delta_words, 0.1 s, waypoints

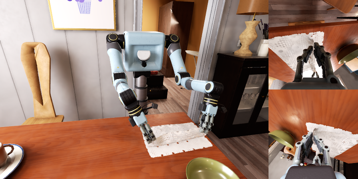R 86 470 522, 48 84 -24, -18 37 91, 3. L 365 476 597, -22 92 -33, 16 -31 -94, 3. Camera 527, 1 38 92, 100 -2 0

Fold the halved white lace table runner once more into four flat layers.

R left 1 open 3 L left 1 open 2
